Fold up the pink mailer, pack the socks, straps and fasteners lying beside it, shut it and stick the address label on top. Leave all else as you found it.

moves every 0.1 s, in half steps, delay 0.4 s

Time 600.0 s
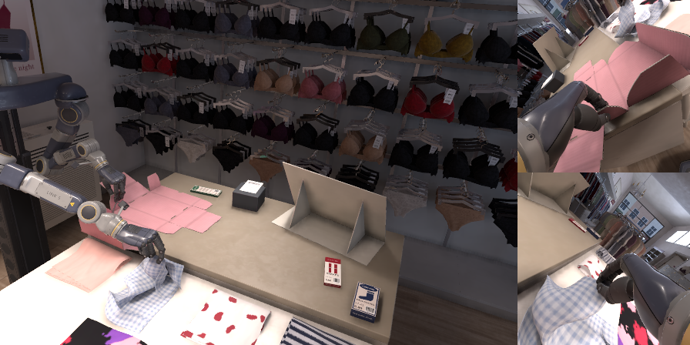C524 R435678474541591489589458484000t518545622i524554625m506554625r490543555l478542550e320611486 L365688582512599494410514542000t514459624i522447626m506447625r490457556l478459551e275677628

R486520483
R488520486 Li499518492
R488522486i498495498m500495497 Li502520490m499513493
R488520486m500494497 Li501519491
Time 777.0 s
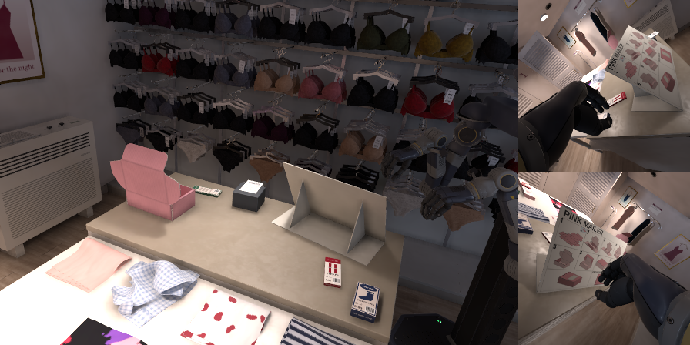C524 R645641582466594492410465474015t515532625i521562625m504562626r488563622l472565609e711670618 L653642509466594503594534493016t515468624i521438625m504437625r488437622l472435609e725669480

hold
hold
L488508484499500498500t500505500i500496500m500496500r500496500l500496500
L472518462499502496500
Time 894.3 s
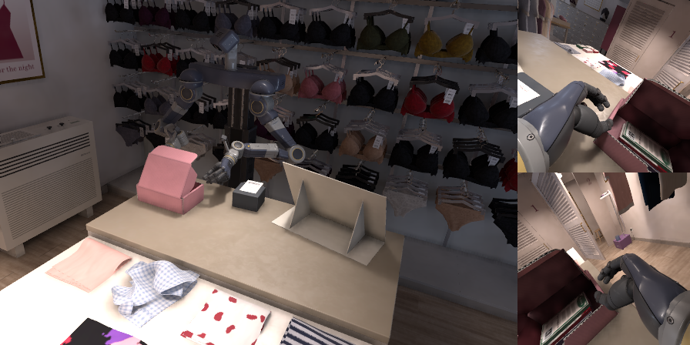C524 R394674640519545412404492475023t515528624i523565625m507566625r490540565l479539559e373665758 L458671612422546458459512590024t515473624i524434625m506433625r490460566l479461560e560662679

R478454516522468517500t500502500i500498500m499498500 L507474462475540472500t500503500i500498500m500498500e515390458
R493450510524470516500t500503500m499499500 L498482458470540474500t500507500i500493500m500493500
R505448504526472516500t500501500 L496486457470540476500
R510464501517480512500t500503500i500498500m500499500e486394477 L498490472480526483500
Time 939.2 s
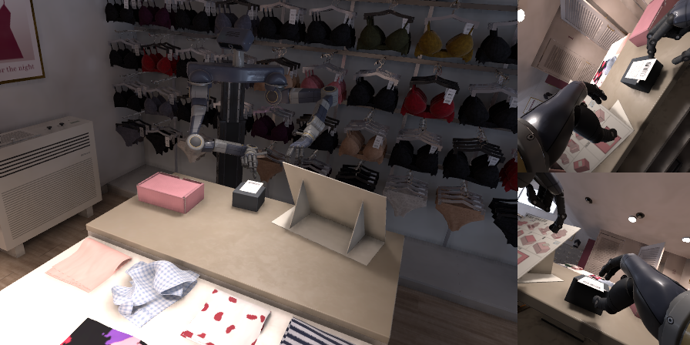C524 R507677645512553416482418446042t515518624i524575625m506575625r490540566l479539559e430661685 L553658631497590456572533561063t515492625i524414625m506414625r490460566l479461559e602599737

R503506484500502500500
R505514468t500502500i500498500m500498500
R508516467500502500500t501504500m500499500
R504512472t500502500i500497500m500498500
R503510476i500499500m501500500
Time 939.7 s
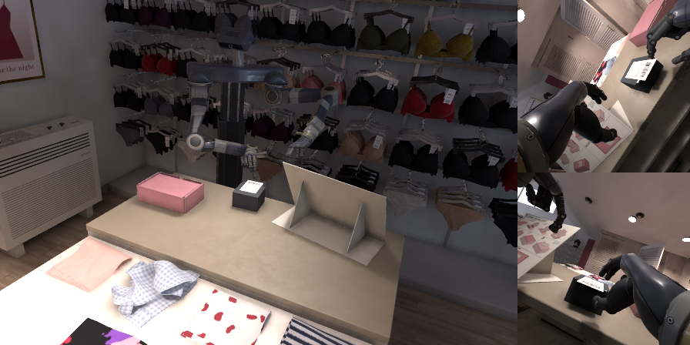C524 R507677645512553416482418446042t515518624i524575625m506575625r490540566l479539559e430661685 L553658631497590456572533561063t515492625i524414625m506414625r490460566l479461559e602599737

R500508479t500504500i500498500m500498500r500500499l500500499
R500506479t500502500i500497500m500498500r499500500l500500501
R499504481t500504500i500496500m500496500l500500501e505492491
R499502489t500503500m500496500r500500501
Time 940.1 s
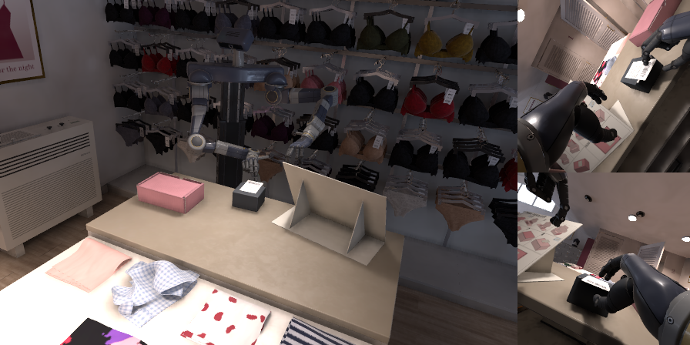C524 R509680638510553416482418446037t515521624i524573625m506574625r490540566l479539559e432661685 L553658631497590456572533561063t515492625i524414625m506414625r490460566l479461559e602599737

Rt500499500i500499500m500501500
Rt500504500i500498500m500499500r500500499l500500499
Rt500502500i500497500m500497500r500500499
Rt500504500i500495500r500499500
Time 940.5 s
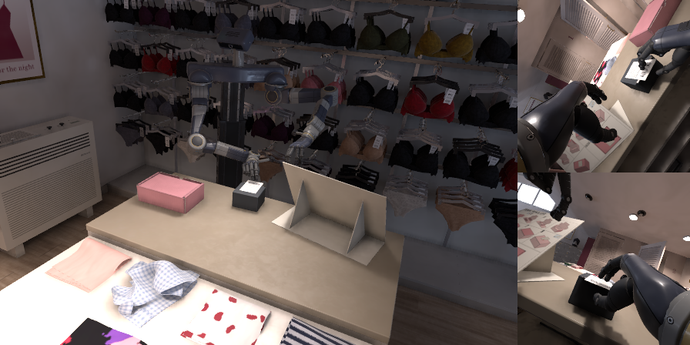C524 R509682633510553416482418446033t515523624i524570625m506572625r490540566l479539560e432660684 L553658631497589456572533561063t515492625i524414625m506414625r490460566l479461559e602599737

Rt500504500i500495500m500496500r500500501l501500500
Ri500495500m500496500
Rt500503500i500495500m500496500
Rt500503500i500495500m500496500
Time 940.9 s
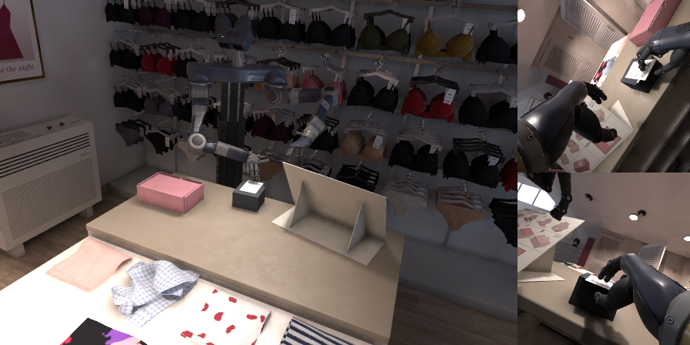C524 R509682632511553416482418446026t515527624i524566625m506569625r490540565l478539559e432660684 L553658631497589456572533561063t515492625i524414625m506414625r490460566l479461559e602599737

Rt500503500i500495500m500496500
Rt500503500i500495500m500496500
Rt500504500i500495500m500496500
Ri500495500m500498500
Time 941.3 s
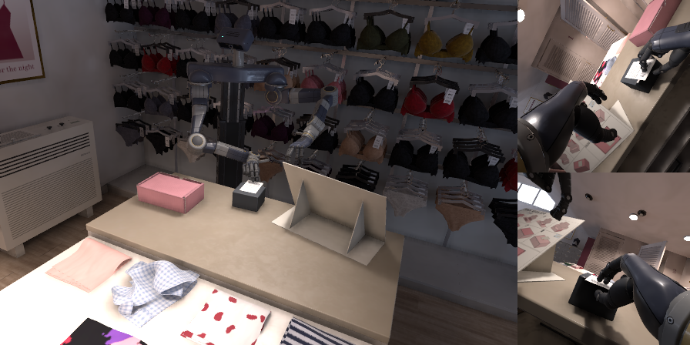C524 R509682632511553416482418446017t515531624i524560625m506564625r490540566l479539559e432660684 L553658631497590456572533561063t515492625i524414625m506414625r490460566l479461559e602599737

Rt500504500i500497500m500501500
Rt500504500i500499499
Rt499504500
Rt499504500
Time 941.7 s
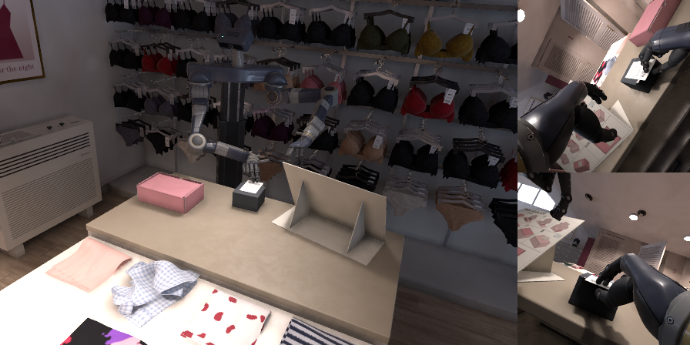C524 R509682632511553416482418446008t515534624i524554626m506560625r490540566l479539559e432660684 L553658631497590456572533561063t515492625i524414625m506414625r490460566l479461559e602599737

Rt500505500
Rt500502499i499498499m500499499
Rt501506498i498496499m500497499r500500498l500500499
Rt501509496i498494498m500496498r500500497l500500497
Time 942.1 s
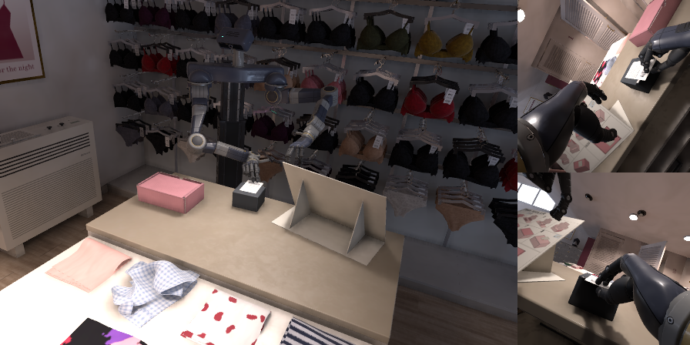C524 R509682633511553416482418446004t515539624i524554626m506560625r490540566l479539559e432660684 L553658631497589456572533561063t515492625i524414625m506414625r490460566l479461559e602599737

Rr500500497
R498494501t501510496m500496499r500500497l501500497
R498476501i499494498r500500497
R498456501r500500497l501501498
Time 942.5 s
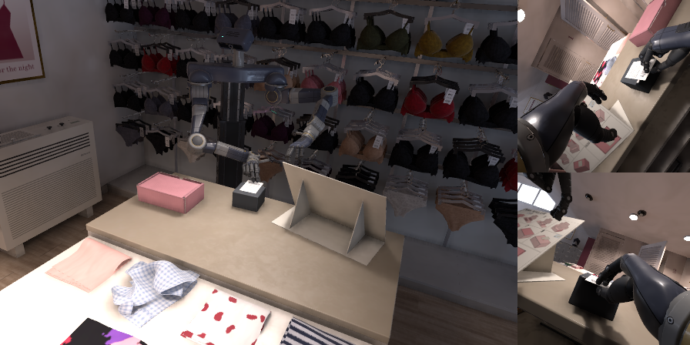C524 R509682633511553416482418446002t515539624i524553625m506560625r490540565l479539559e432660684 L553658631497590456572533561063t515492625i524414625m506414625r490460566l479461559e602599737

R499436504m500498499r500500497l500500498
R498420506t500507498l500500498e496476480
R498412501t500503499i499497498r500501497l500500498e497470474
R495412496l500501498e499472477
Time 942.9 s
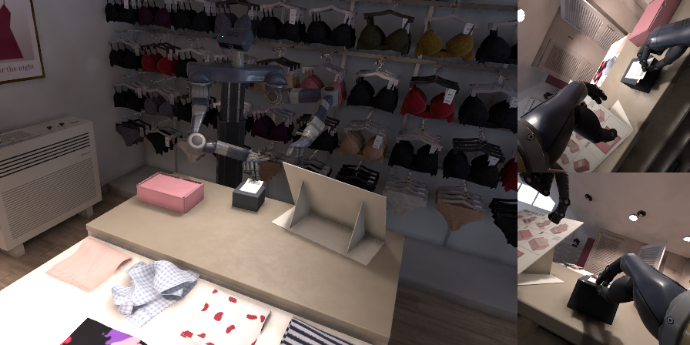C524 R509678632510553416482418446000t515542623i524553626m506557624r490540561l479539555e432659683 L553658631497590456572533561063t515492625i524414625m506414625r490460566l479461559e602599737

R495424496i499497499e499476481
R494440500r500501499l500501499e500480485
R495468503
R498488501
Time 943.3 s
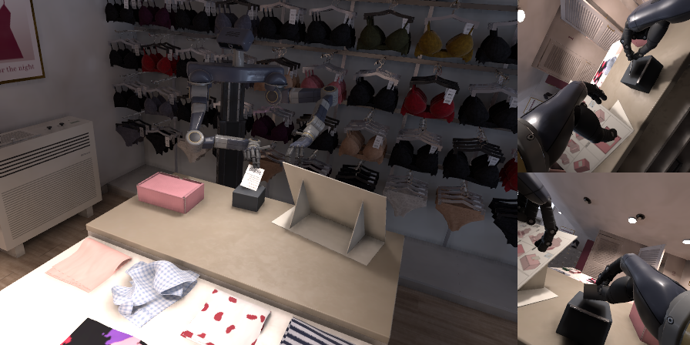C524 R509661632511553416482418446000t515542623i524552625m507557624r490540558l479540553e431655679 L553658631497589455572533561063t515492625i524414625m506414625r490460566l479461559e602599738

Rr499502499l500501500
hold
hold
hold
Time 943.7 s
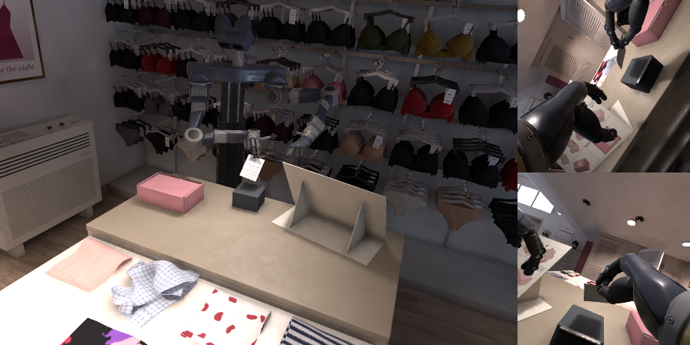C524 R509651632511553416482418446000t515542623i524552625m507557624r490541557l478541551e431651676 L553658631497590456572533561063t515492625i524414625m506414625r490460566l479461559e602599737

R497500503
hold
hold
hold
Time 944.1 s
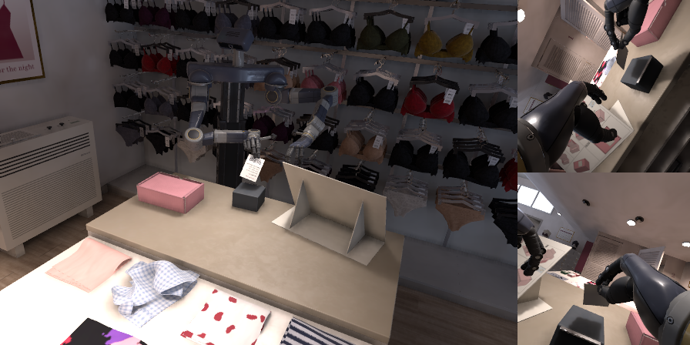C524 R509651632511553416482418446000t515542623i524552625m507557624r490543556l478542551e431651676 L553658631497590456572533561063t515492625i524414625m506414625r490460566l479461559e602599737

B501500497
B503500488
B507501476
B511501463
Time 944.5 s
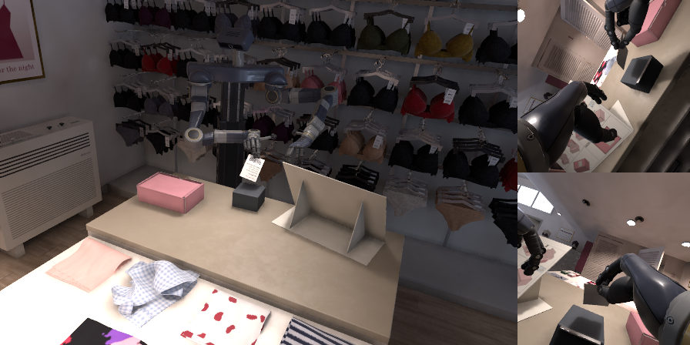C524 R509651632511553416482418446000t515542623i524552625m507557624r490543556l478542551e431651676 L553658631497590456572533561063t515492625i524414625m506414625r490460566l479461559e602599737

B514501451
B516501442
B518502434
B520502429
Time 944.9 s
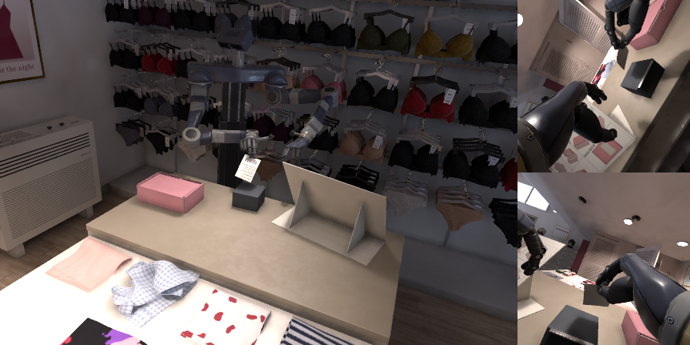C524 R503651629506553415479418447000t515542623i524552625m507557624r490543556l478542551e428651676 L547658626494589456575533558063t515492625i524414625m506414625r490460566l479461559e601599731

B521501426
B521501425
B521501426
B520501430
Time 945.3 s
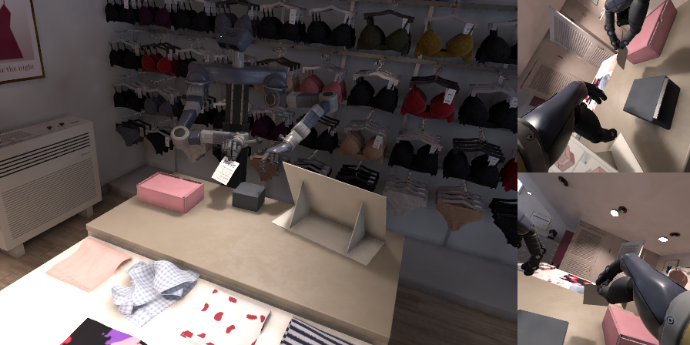C524 R478651619490553416469418452000t515542623i523552625m507557624r490543556l478542551e415651679 L521658607486590458584533543063t515492625i524414625m506414625r490460566l479461559e595599704

B518501436
B515501445
B512501455
B509501466
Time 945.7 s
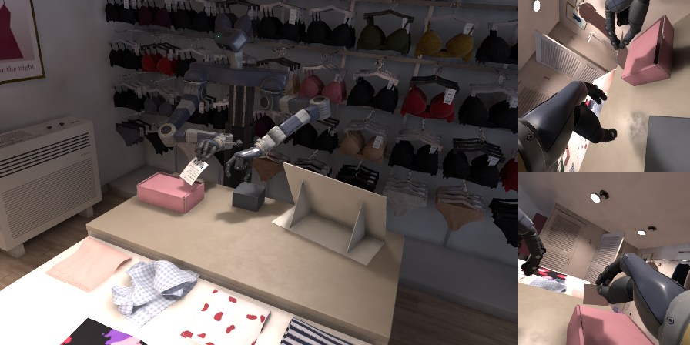C524 R447651613472553420459418460000t515542623i523552625m507557624r490543556l478542551e398651686 L486658592477590462592533523063t515492625i524414625m506414625r490460566l479461559e580599669

B506501478
hold
hold
R501498504
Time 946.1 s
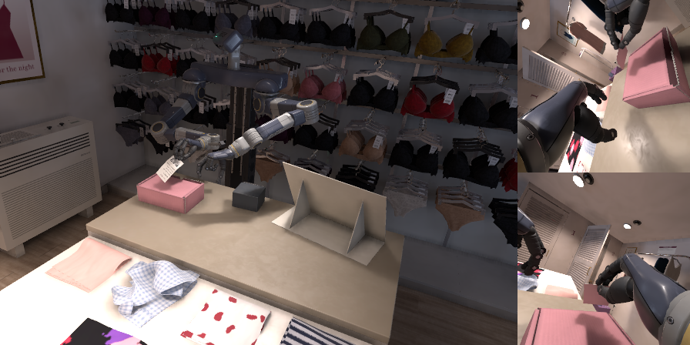C524 R424651613460553426453418467000t515542623i523552625m507557624r490543556l478542551e387651694 L460658586472590466594533508063t515492625i524414625m506414625r490460566l479461559e563598646

hold
hold
hold
R495498503500486500500 L497498503513492504500t500499500m500501500
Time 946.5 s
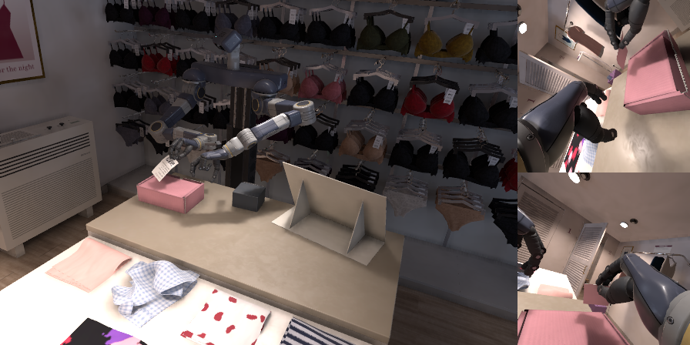C524 R421651614458553427453418468000t515542623i523552625m507557624r490543556l478542551e385651696 L456658586471590466594533506063t515492625i524414625m506414625r490460566l479461559e559598641

R492496506500472500500 L494496505526484510500t500493500i500504500m500504500r500500499
R486496510498462499500m499497498 L492494506535478515500t500497500i500503500m500503500r500500501
R486496510498454499500e418474563 L490494505541476517500t500491500i500511500m500508500r500500501
R487496509500452500500e418460565 L490494505543474517500t500489500i500512500m500512500l500500501
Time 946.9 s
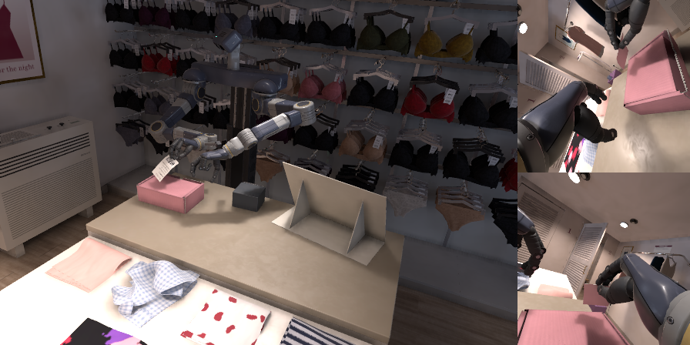C524 R421651613459553426453418467000t515542623i523552625m507557624r490543556l478542551e385651696 L456658586470590467594533507063t515492625i524414625m506414625r490460566l479461559e559599641

R486498506500454500500e426454563 L492496506545474518500t500489500i500512500m500512500
R488498507501460498500t501505499i499496499 L493498504545474518500t500490500i500512500m500512500
R492498506501468498500t501506498i499495498 L493498504543474515500t500490500i500508500
R497498503500482500500m500497499 L494498505543474515500t500489500i500506500m500511500
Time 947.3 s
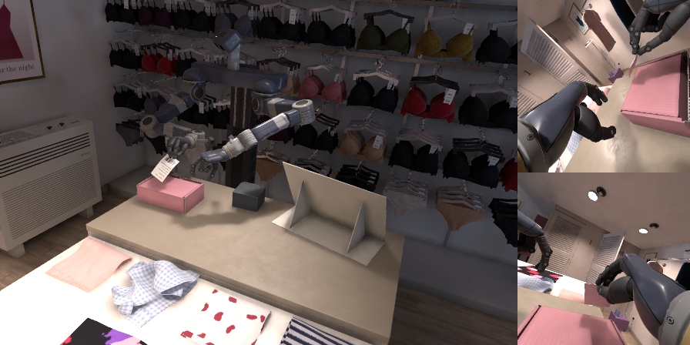C524 R419651614483553417465418455000t514542623i523552625m506556623r490543556l478542551e371648706 L454657587464592488586538532049t515485625i524422626m506421626r490460566l479461559e558598641

Rt501503499i499497499m500499500 L494498505543474517500t500495500i500506500m500506500
R499498502 L495500503535478515500t500495500i500506500m500506500
Rm500498499 L495500503528484511500t500495500i500506500m500506500
Rt501504499 L497500503517490507500t500494500i500506500m500506500
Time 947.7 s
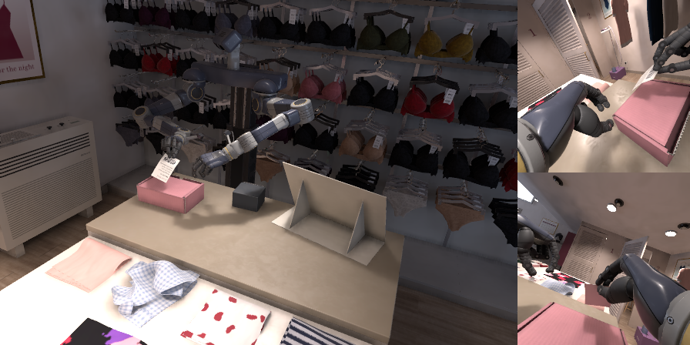C524 R418651615505553415478418447000t514542623i524552625m506556623r490543556l478542551e358640718 L451657589452587510572533561021t515471625i524436626m506435626r490460566l479461560e556596640

Lt500494500i500506500m500506500
Lt500494499i500506499m500505499
Lt500495499r500500499l500500499
Lt501487495i498507497m499507496r500500498l500500498
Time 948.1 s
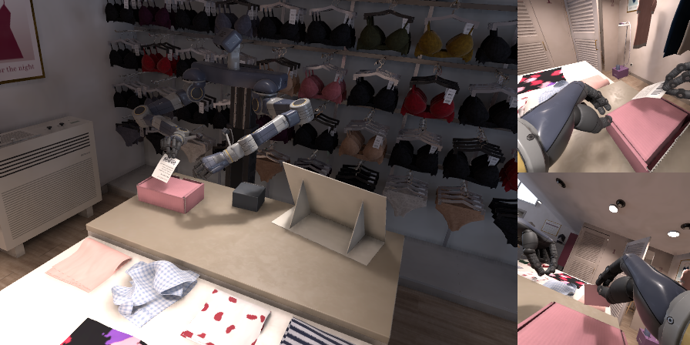C524 R418651615506553415479418447000t514541623i523552625m506556623r490543556l478542551e357639719 L450657589441577523559522578006t515464625i524443626m506444626r490460566l479461560e555596639

Lt502477490i497511495m499511494r500500497l500500497
L501498504t503472486i496514494m499513492r500500497l501500497
Lr500500497
Lr500500497l501499498
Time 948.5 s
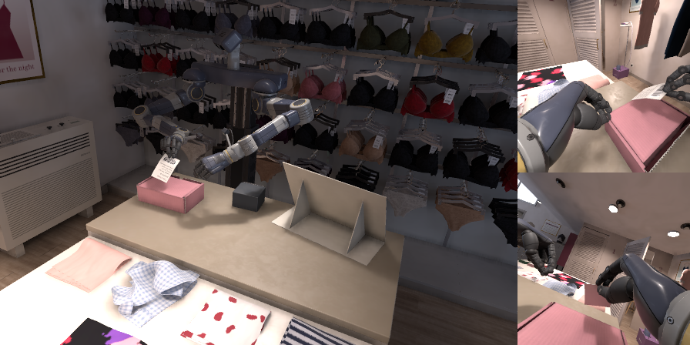C524 R417650615506553415479418447000t514542624i523552625m506556623r490543556l478542551e357639719 L450657589440577523558522578000t515459624i524449625m506449625r490460566l479461559e555597639

Lm500511494r500500497l501499498
Lr500500497l500500498
Lt504477488r500500497l500500498
R501510502497502495500 Lt503476487r500499497l500500498
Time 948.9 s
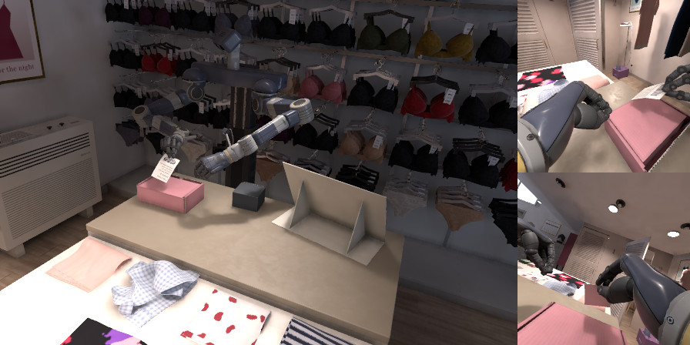C524 R417650615506553415479418447000t514542624i523552625m506556623r490543556l478542551e357639719 L450656590440577523558522578000t514454623i523450625m504452624r490460562l479461556e556597640

R501530502493504488500 Li496515493l500499498
R503544505493506483500e524548511 Lm497511494
R504546507493506483500e524542509 Lr500499499l500499499
R504540507495504488500 L488502505l500499499
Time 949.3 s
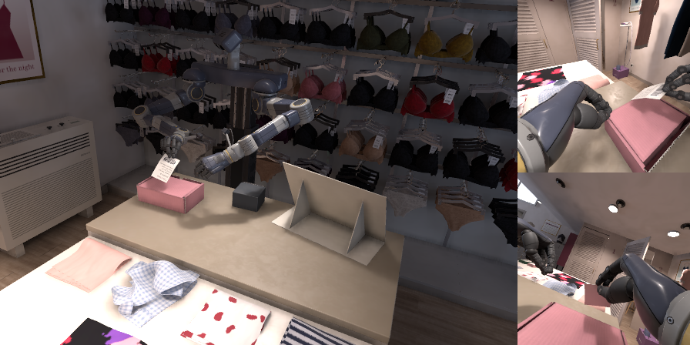C524 R417651615506553415478418447000t514542624i523552625m506556623r490543556l478542551e357639719 L450656590440577523558522578000t516454623i523449626m508452624r490460559l479460553e556597640

R503532505 L464510510m498511493r499499499l500499499
R500526506 L437520516r499499499
R502522509 L414532520r499498499
R502522513 L403538525
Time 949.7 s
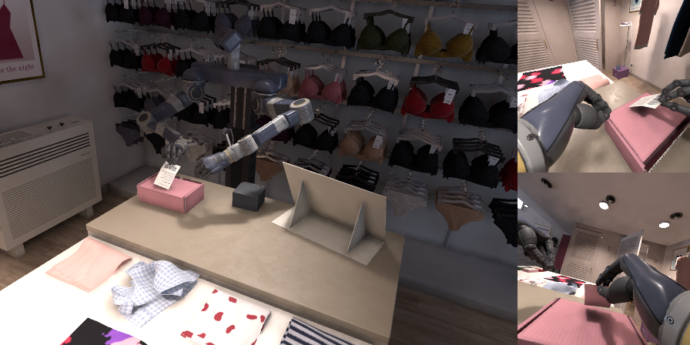C524 R418660615509548412467419452000t514542624i523552625m506556623r490543556l478542551e362648722 L450656590440577523558522578000t515454623i522448626m506452624r490459557l478459552e556597640

R502522513 L401540524r500499500
R502524513 L413540524
R504526514 L432538523
R503520509 L452536521
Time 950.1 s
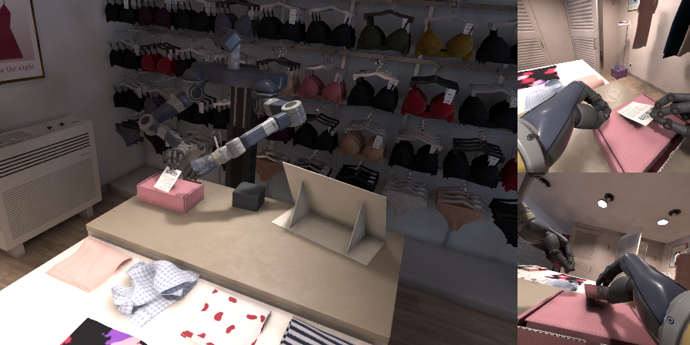C524 R419666616509547412466419453000t514542624i523552625m506556623r490543556l478542551e364651723 L434662593440577524559522578000t516454623i522448626m507452624r490457556l478458551e546598634

R503510505 L468534517498500499500
L481530513
L492524506
Rt500502499i500498499m500499500 L499514502
